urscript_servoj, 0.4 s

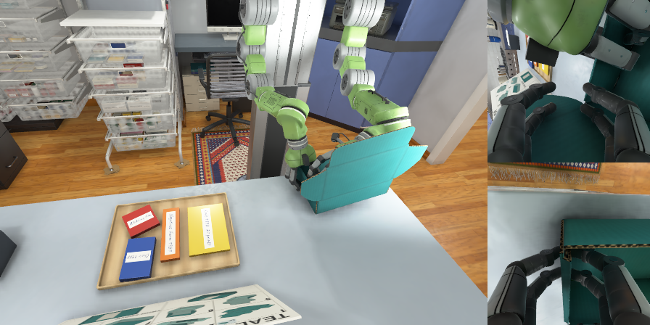R joints -5 -22 65 63 50 -109 -51, 524 -96 915, 24 27 -93, -9 96 25, 3, tips 18 -14 143, 18 5 139, -18 4 139, -18 -15 144. L joints -13 4 60 36 72 -93 -37, 598 -103 1007, 17 -74 -65, -14 63 -76, 39, tips 18 28 147, 18 -27 147, -18 -27 147, -18 27 147. Torso joints 767. Base. Camera 1049 -426 1500, -74 16 -65, 17 98 5
servoj([-0.0889, -0.3766, 1.1299, 1.0969, 0.8644, -1.9106, -0.8919]) # right
rq_move(248) # right
set_thumb([0.018, -0.014, 0.143]) # right
set_index([0.018, 0.005, 0.139]) # right
set_middle([-0.018, 0.004, 0.139]) # right
set_ring([-0.018, -0.015, 0.144]) # right
servoj([-0.2351, 0.0746, 1.0529, 0.6327, 1.2565, -1.6193, -0.6391]) # left
rq_move(177) # left
set_thumb([0.018, 0.028, 0.147]) # left
set_index([0.018, -0.027, 0.147]) # left
set_middle([-0.018, -0.027, 0.147]) # left
set_ring([-0.018, 0.027, 0.147]) # left
set_torso([0.767])
set_base([0.000, 0.000, 0.0000])

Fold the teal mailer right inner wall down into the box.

servoj([-0.1535, -0.3596, 1.1336, 1.0869, 0.7573, -1.9377, -0.8424]) # right
rq_move(255) # right
set_thumb([0.018, 0.005, 0.133]) # right
set_index([0.018, -0.014, 0.129]) # right
set_middle([-0.018, -0.018, 0.125]) # right
set_ring([-0.018, 0.015, 0.126]) # right
servoj([-0.2361, 0.0799, 1.0506, 0.6300, 1.2558, -1.6187, -0.6389]) # left
rq_move(212) # left
set_thumb([0.018, 0.019, 0.147]) # left
set_index([0.018, -0.018, 0.147]) # left
set_middle([-0.018, -0.018, 0.147]) # left
set_ring([-0.018, 0.018, 0.147]) # left
set_base([0.000, 0.000, 0.0001])
